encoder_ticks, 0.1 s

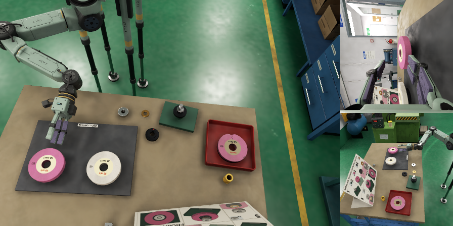R joints 53 93 -95 129 7 -71 3, 831 94 85, 98 9 -16, -16 -1 -99, 56. Torso joints 575. Camera 1104 543 951, -49 -5 -87, -22 97 7
2653,3111,967,3521,2127,1246,2086,56,575

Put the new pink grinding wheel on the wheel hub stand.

2653,3096,949,3518,2104,1248,2090,56,575
